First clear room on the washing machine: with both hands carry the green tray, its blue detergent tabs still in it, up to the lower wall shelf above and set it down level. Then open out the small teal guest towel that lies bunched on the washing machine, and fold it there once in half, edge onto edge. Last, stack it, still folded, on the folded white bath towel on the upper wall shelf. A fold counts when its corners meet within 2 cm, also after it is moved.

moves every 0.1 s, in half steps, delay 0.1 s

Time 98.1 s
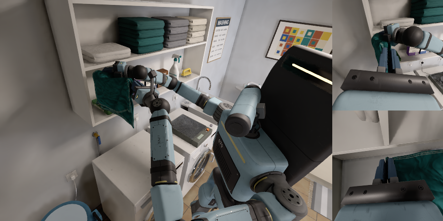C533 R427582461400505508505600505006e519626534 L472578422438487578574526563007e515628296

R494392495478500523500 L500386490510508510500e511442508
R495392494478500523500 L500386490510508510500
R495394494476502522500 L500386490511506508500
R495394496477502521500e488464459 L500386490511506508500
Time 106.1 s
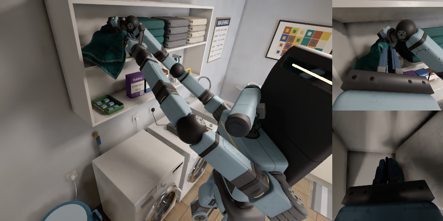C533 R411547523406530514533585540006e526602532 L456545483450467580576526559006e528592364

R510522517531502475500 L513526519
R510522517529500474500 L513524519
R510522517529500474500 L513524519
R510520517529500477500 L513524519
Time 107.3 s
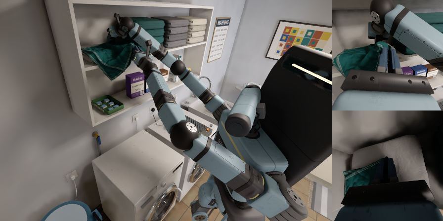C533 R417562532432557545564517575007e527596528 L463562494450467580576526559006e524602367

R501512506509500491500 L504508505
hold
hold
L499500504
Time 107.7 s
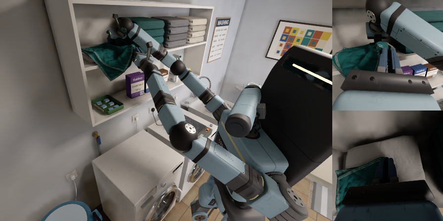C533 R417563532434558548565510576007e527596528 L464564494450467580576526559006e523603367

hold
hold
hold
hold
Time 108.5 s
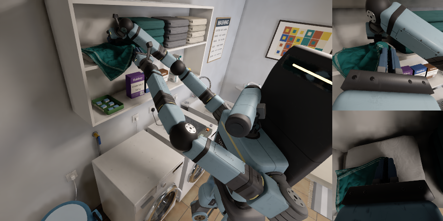C533 R417563532434558548564511576007e527596528 L464564494450467580576526559006e523603367

hold
hold
hold
L498502503500500500517
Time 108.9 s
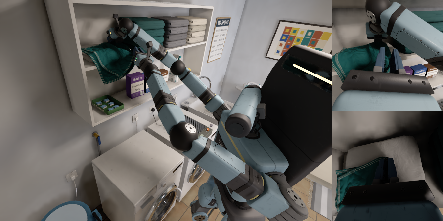C533 R417563532434558548564511576007e527596528 L464564494450467580576526559016e523603367

hold
hold
hold
L500502503500500500513
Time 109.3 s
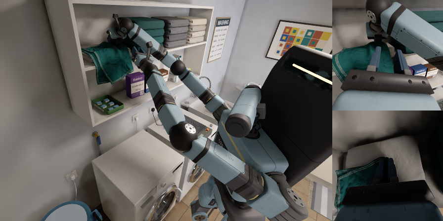C533 R417563532434558548564511576007e527596528 L464564494450467580576526559033e523604367

R497506508 L502502501
R495506511501502498500 L505502494501498498509
R490506517503502500500 L512504484501498496500
R485506524504502501500 L518508476502498494508
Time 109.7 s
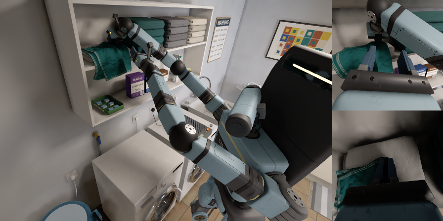C533 R417563533434558549565510576007e526596527 L465564493449467579576525560055e523603366

R480506530506504502500 L522512467503498492500
R475506534508504503500 L527514460504498491509
R473506537508504503500 L526512457503498490500
R473506537508506503500 L525512459503498490507
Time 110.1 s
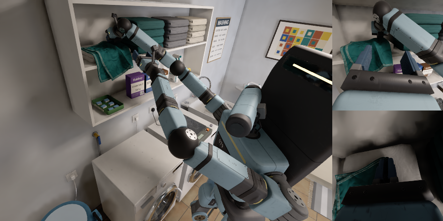C533 R414563538434554552566508575007e525596525 L471566484445468577577519562072e521600355

R474506538506506505500 L526512462503496490500
R473508540506504505500 L524512463501496491508
R471510543506502505500 L520508465501496491500
R471510543506502505500 L518508469503496490500
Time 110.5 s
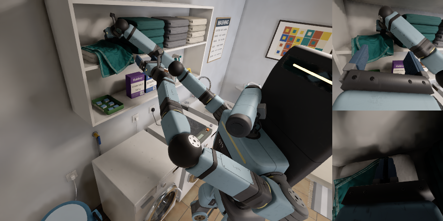C533 R409562545434550557568506573007e523595521 L477568474441471575576512564087e520596343

R472510542505504504500 L517508470501498491500
R475510534505504504500 L512506477500498493500
R478510526 L506504485500498493500
R485510521503502502500 L504504495501498496503
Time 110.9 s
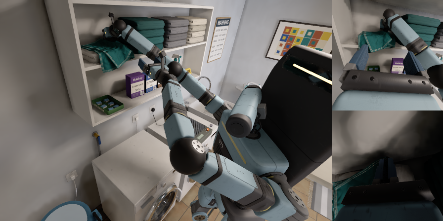C533 R405562551434546559569505572007e520595516 L482569467438473574575506566087e521593335

hold
L495504506
hold
hold
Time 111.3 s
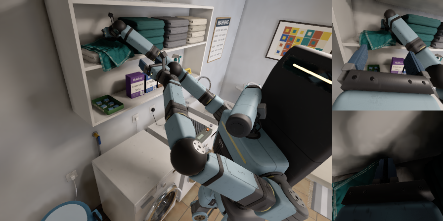C533 R405562552434545560569505572007e519595514 L482569466437474573575505566090e521592334

hold
hold
hold
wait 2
L492504507
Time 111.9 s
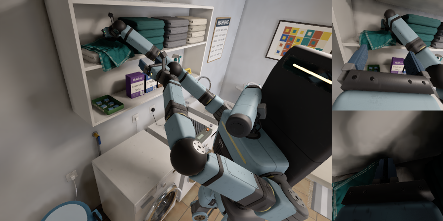C533 R405562552434545560569505572007e519595514 L482569466437474573575505566090e521592334

L491504509
hold
hold
hold
R495504504500500500500
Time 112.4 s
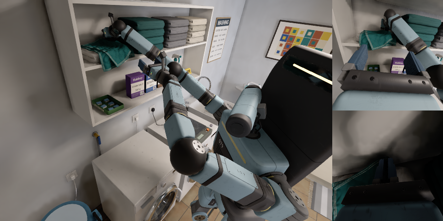C533 R405562552434545560569505572007e519595514 L482570467437474573575505566090e521593335

hold
L496502505
hold
hold
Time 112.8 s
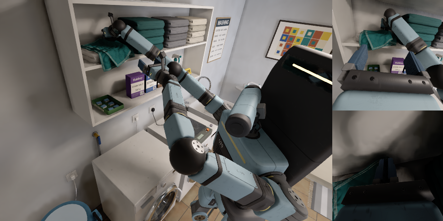C533 R405562552434546560569505573007e519595514 L481570467437474573575505566090e521593335

hold
R498502503500500500500
R498502503
hold
hold
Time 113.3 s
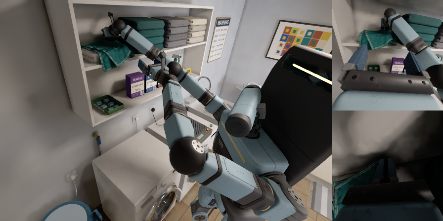C533 R405562552434546560568505573007e519594514 L481570467437474573575505566090e521593335

hold
hold
R498504503500500500515
hold
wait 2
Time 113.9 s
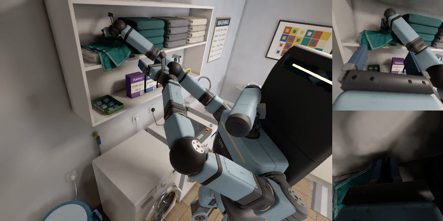C533 R405562552434546559568505573022e519595514 L481570467437474573575505566090e521593335

R500500500500500500522
hold
R501498498500500500514
R500502503
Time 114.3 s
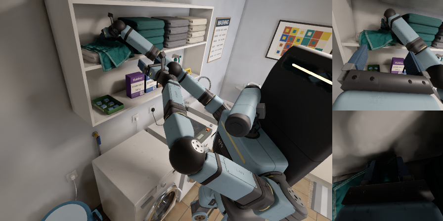C533 R404563552434546560569504573044e519595514 L481570467437474573575505566090e521593335

R498504506500502500507
R504498505
R514486498502498501507
R519480487502496501500
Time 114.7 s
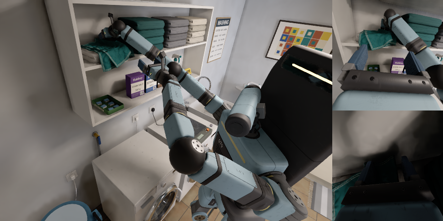C533 R405563553434546560569504572064e519595514 L481570468437474573575505566090e521593335

R519482477502494501506
R514488461504490498500
R506492445504486495500
R498496434503484492500
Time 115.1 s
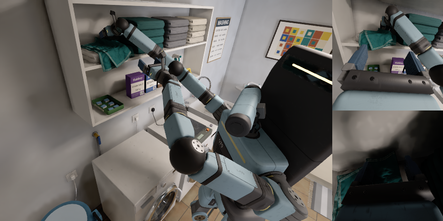C533 R409559547431544558565503576076e523595521 L481570468437474573575505566090e521593335

R493498428503484492500
R488502425503484492500
R484502424503484492503
R481504424506484492500
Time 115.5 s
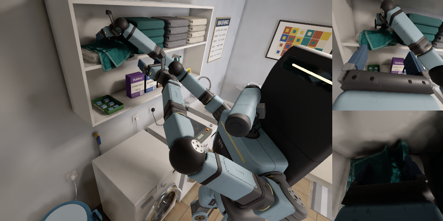C533 R407558532427547550556498583077e522595519 L481570468437474573575505566090e521593335

R480504423506484492500e487490463
R483504435502486494500e491488469
R489500455501490496500
R495500476
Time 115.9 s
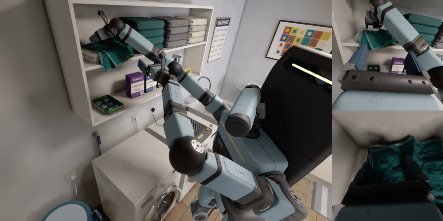C533 R403559516425549543546492589080e519593512 L481570467437474573575505566090e521593335

R499500492
hold
hold
R493510500503500500500
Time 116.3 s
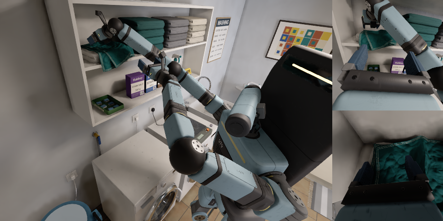C533 R402559513424550542544491590080e518593510 L481570468437474573575505566090e521593335

R488518496504500498500
R486522495504500498500
R488520496504500498500
R493512500
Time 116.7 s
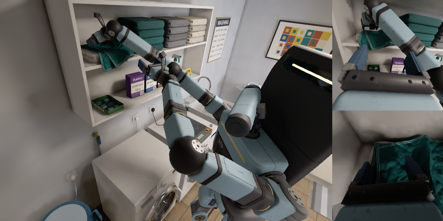C533 R400562512425550543543489589080e517594509 L481570467437474573575505566090e521593335

hold
hold
hold
hold
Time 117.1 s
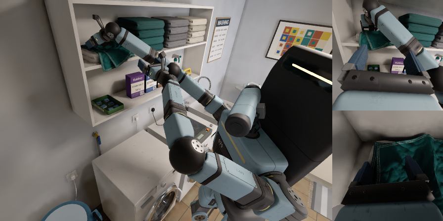C533 R400564512425550543543488589080e517595509 L481570468437474573575505566090e521593335

R498504499
R497506500
R499506502
R502506501
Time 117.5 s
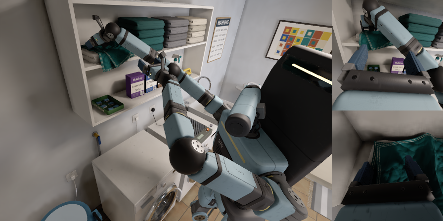C533 R399564512425550543543488589080e517595509 L481570467437474573575505566090e521593335

R500506500
R500508500
R500510500
R499500502500500500500
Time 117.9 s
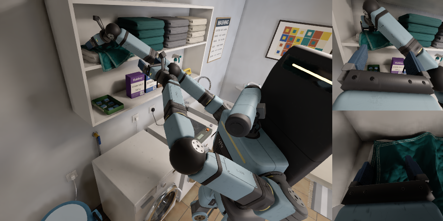C533 R400565512425550543544488589079e517596510 L481570467437474573575505566090e521593335

R497500500
hold
hold
R499502502501500498500
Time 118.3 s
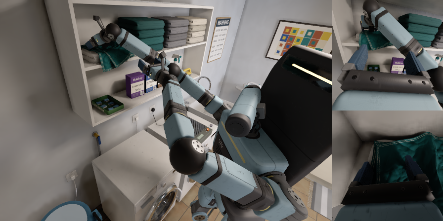C533 R400565512425549543544489589079e517596510 L481570467437474573575505566090e521593335

hold
hold
R499504502501498498500
hold
R491504506
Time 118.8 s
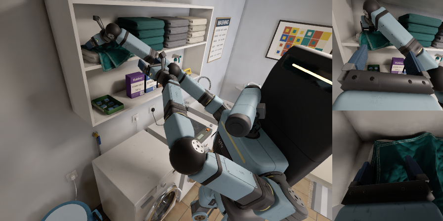C533 R400565512425550543543488590080e517596510 L481570467437474573575505566090e521593335

R485504511
R479506515
R474506518
R473504520
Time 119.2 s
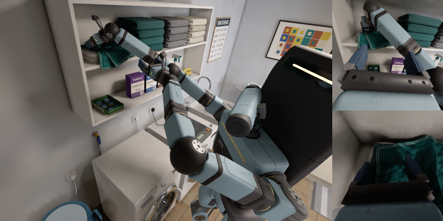C533 R397565514424550542543488590080e516595507 L482570467437474573575505566090e521593335

R474504518
R475504517
R479504515
R487506511
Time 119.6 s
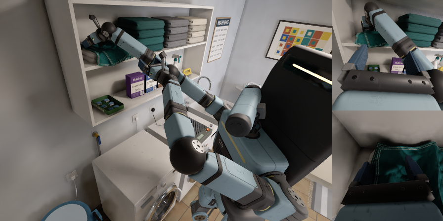C533 R392565517424550542542488590080e513594495 L481570467437474573575505566090e521593335

hold
hold
R495506506
hold
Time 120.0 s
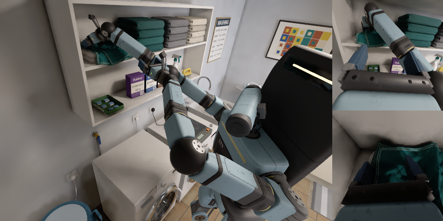C533 R392565518424550542542488590080e512593489 L482570467437474573575505566090e521593335

hold
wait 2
R502496504
R513488502501502498487
R529484501
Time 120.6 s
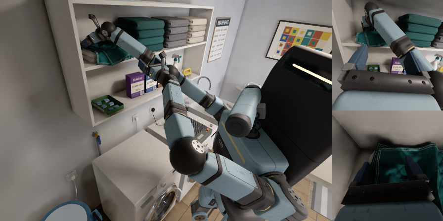C533 R392564518425550543543488590080e512592490 L481570467437474573575505566090e521593335

R540486502503500500486
R539496504503498500500
R527504500
R510510497501500498500
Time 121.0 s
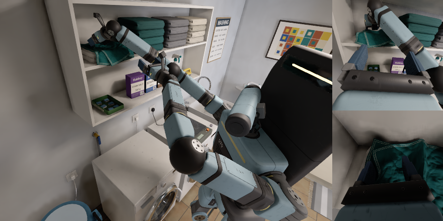C533 R400562518425550544543486589066e516594508 L481570468437474573575505566090e521593335

R498514496
R488510499
R484502505
R481498506
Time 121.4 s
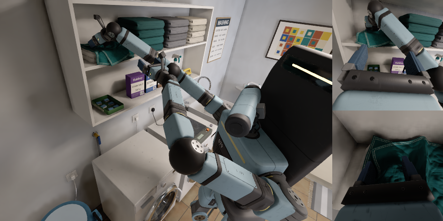C533 R399564518425550544543485589066e517596511 L481570467437474573575505566090e521593335

R482500504
R489500502
R496500499
hold
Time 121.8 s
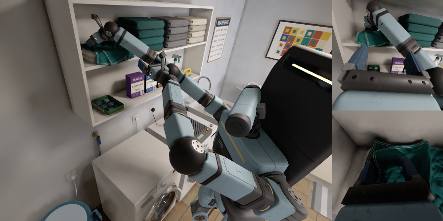C533 R396564519425550544542485589066e515595504 L481570467437474573575505566090e521593335

hold
hold
hold
R501490496499498504500
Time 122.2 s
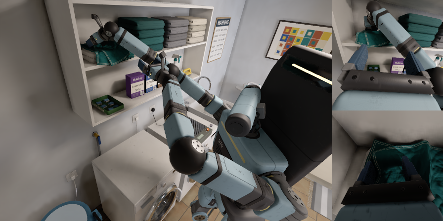C533 R396564519425550544543485589066e515595504 L481570468437474573575505566090e521593335

R504480495499498509500
R509470501499498514500
R509466511501498516500
R506476529500500510500
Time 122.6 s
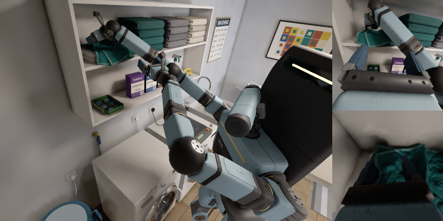C533 R397559518421544543542489590066e516595507 L481570467437474573575505566090e521593335

R501490543499500504500
R498498543
R498500536
R500500520
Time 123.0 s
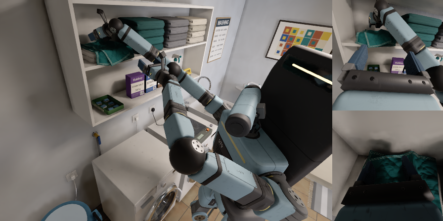C533 R398557527419541542542491590066e517594510 L481570467437474573575505566090e521593335

hold
hold
hold
hold
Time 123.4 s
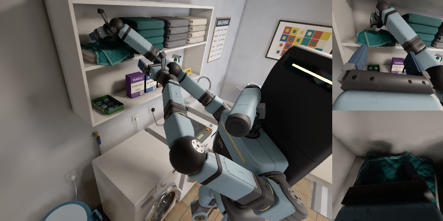C533 R398557529419541542542491590066e518594510 L481570467437474573575505566090e521593335

hold
hold
R498500499
R498500499
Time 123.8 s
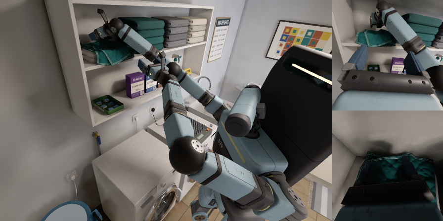C533 R398557529419541542542491590066e518594510 L481570468437474573575505566090e521593335

hold
hold
hold
R501514498501500496500
R505526494501502491500e505504516
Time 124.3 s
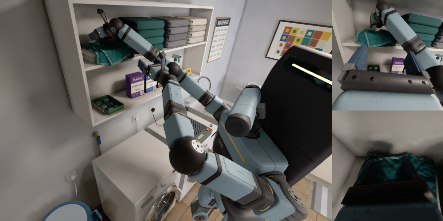C533 R397557528419541542542491590066e517594510 L481570467437474573575505566090e521593335

R505528494501502491500
R505526496502500494500
R501520498
R500512500
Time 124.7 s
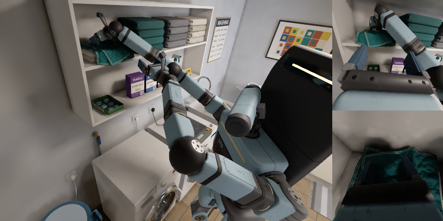C533 R398562527422545544542487590066e518596514 L481570467437474573575505566090e521593335

R494506501
R487504501
R481502499
R476504499
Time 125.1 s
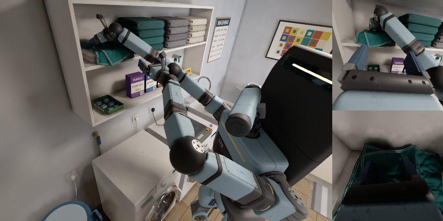C533 R398564527422545543542487590065e518597513 L481570467437474573575505566090e521593335

R473504500
R476502499
R478502499
R483504500e485484415
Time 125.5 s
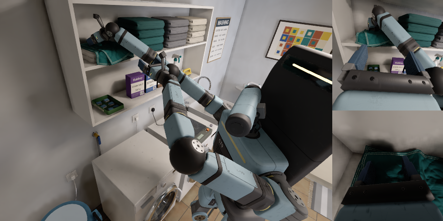C533 R393564527422545543542487590065e514595503 L481570467437474573575505566090e521593335

hold
hold
R493506502
hold
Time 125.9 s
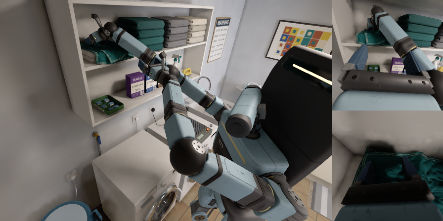C533 R391564527422545543542487590065e513593492 L481570467437474573575505566090e521593335

hold
hold
hold
hold
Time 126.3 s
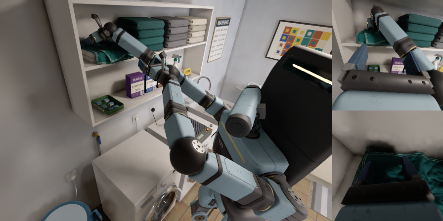C533 R391564527422545543542487590065e513593492 L481570467437474573575505566090e521593335

R495504504500500500500
R492504507502500501500e499504509
R489504509502498504500e499506509
R487504511502498504500e498506496
R490504510502498504500e498504496
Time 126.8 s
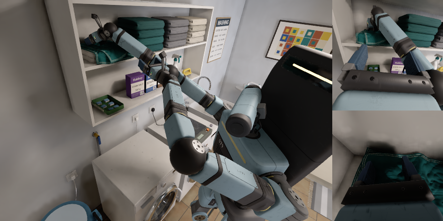C533 R390564527421544543541487590066e512593493 L481570467437474573575505566090e521593335

R491504509502500504500e498504503
R492506507e499504504
Re499500502
hold
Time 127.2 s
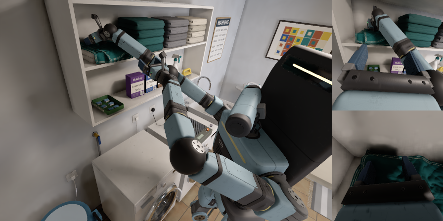C533 R389564528419541542541487590065e512594493 L481570467437474573575505566090e521593335

hold
R494504501
R494504495501498498500
R491504489
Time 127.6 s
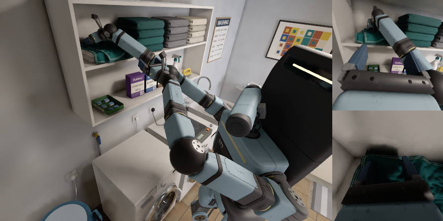C533 R389564528419541542541487590065e512594492 L481570467437474573575505566090e521593335

R492504484500498500500e497502490
R493504480e498502486
R494504481e498502486
R493502485e499500492
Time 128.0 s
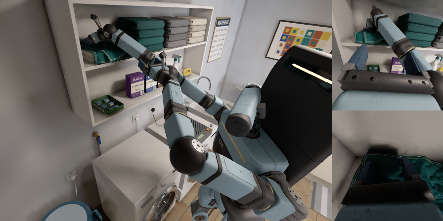C533 R388564526419541541540487591065e512594490 L481570468437474573575505566090e521593335

hold
hold
hold
R497504498
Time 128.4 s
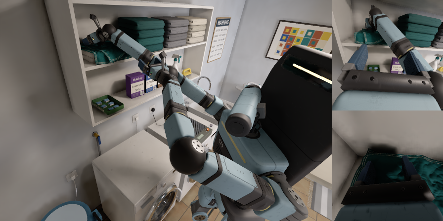C533 R388564525418541541540487591065e511593489 L481570468437474573575505566090e521593335

hold
hold
R498502496e502506531
R505502494e505512561
R509504494500500497500e509510559
